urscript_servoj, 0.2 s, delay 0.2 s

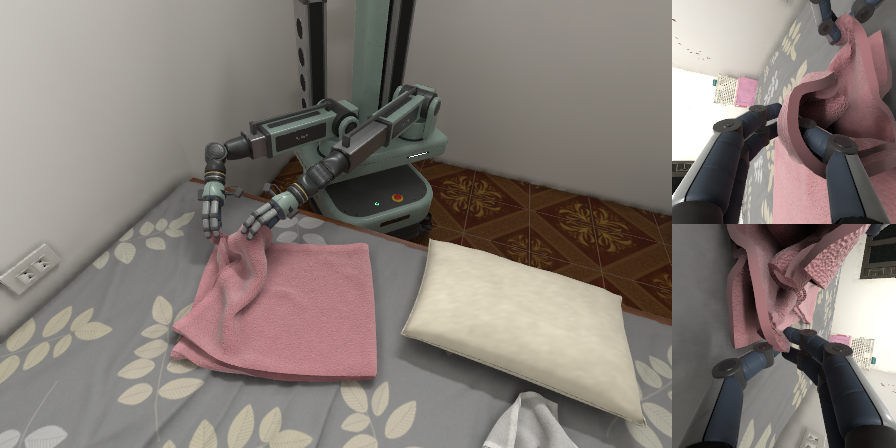R joints 77 93 31 58 -65 -72, 357 -676 70, 85 -27 -45, 43 -14 89, 0, tips 0 -9 146, 12 7 148, -12 4 148. L joints -59 93 199 33 -21 -20, 448 -583 122, 33 -91 -25, -31 15 -94, 0, tips 0 10 146, 12 -9 148, -12 -6 148. Torso joints 83. Camera 1068 -612 775, -63 28 -73, 39 92 1
servoj([1.3461, 1.6234, 0.031, 1.0141, -1.1261, -1.2589]) # right
rq_move(255) # right
set_thumb([0.000, -0.009, 0.146]) # right
set_index([0.012, 0.007, 0.148]) # right
set_middle([-0.012, 0.004, 0.148]) # right
servoj([-1.0288, 1.6151, 0.199, 0.5767, -0.3591, -0.3506]) # left
rq_move(254) # left
set_thumb([0.000, 0.010, 0.146]) # left
set_index([0.012, -0.009, 0.148]) # left
set_middle([-0.012, -0.006, 0.148]) # left
set_torso([0.083])

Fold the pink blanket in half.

servoj([1.2780, 1.7277, 0.016, 0.6262, -1.0476, -0.8303]) # right
set_thumb([0.000, 0.005, 0.140]) # right
set_index([0.012, -0.003, 0.143]) # right
set_middle([-0.012, -0.006, 0.143]) # right
servoj([-0.9866, 1.6228, 0.188, 0.6561, -0.3907, -0.4331]) # left
rq_move(255) # left
set_thumb([0.000, -0.020, 0.128]) # left
set_index([0.012, 0.016, 0.134]) # left
set_middle([-0.012, 0.020, 0.133]) # left
